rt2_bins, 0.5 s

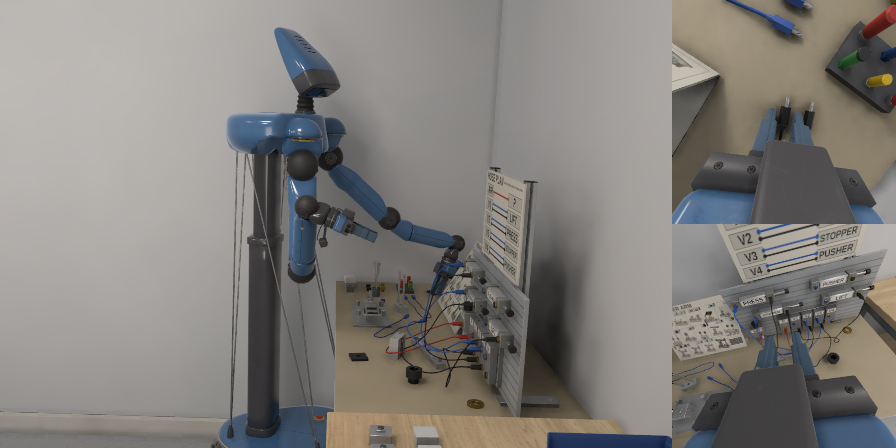R 376 -468 397, 92 13 -38, 14 -99 0, 24. L 538 355 18, -32 -23 -92, -58 81 0, 24. Base. Camera 683 -2496 785, -20 96 -17, 98 21 3

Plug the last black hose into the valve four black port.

0 128 128 128 128 128 128 191 129 128 132 127 128 132 255 128 128 128
